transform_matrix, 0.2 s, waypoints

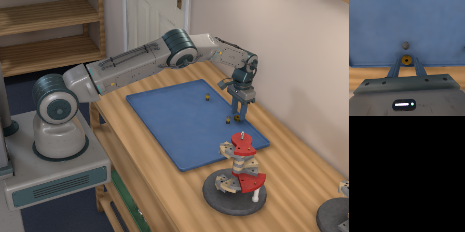R 744 54 35, 0 0 -100, -5 100 0, 38. Base. Camera -186 -1152 1024, 40 73 -56, 89 -46 3
matrix: -0.998 -0.055 0.001 0.744 -0.055 0.998 0.002 0.054 -0.001 0.002 -1.000 0.035; gripper: 0.038
base: 0.000 0.000 0.000

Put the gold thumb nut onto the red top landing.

matrix: -0.998 -0.055 0.000 0.743 -0.055 0.998 0.002 0.053 0.000 0.002 -1.000 0.021
